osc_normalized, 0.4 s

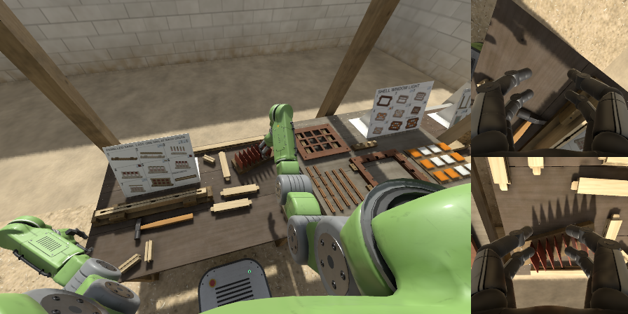R 583 -329 946, 0 1 -100, -1 100 1, 47, tips 19 -31 146, 18 31 146, -18 32 146, -18 -32 147. L 382 573 840, 1 0 -100, 84 54 0, 50, tips 18 33 147, 18 -33 146, -18 -33 146, -18 33 147. Base. Head -14 53. Camera 105 -23 1625, 59 -15 -80, -24 -97 0

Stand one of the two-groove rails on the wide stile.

[0.004, 0.005, -0.001, 0.001, 0.001, 0.000, 0.25, 0.000, 0.000, 0.000, 0.000, 0.000, 0.000, 0.000, 0.000, 0.000, 0.000, 0.000, 0.000, 0.003, 0.004, -0.004, 0.002, 0.001, 0.000, 0.21, 0.000, 0.000, 0.000, 0.000, 0.000, 0.000, 0.000, 0.000, 0.000, 0.000, 0.000, 0.000, 0.131, 0.405, -0.004, 0.000, 0.000]
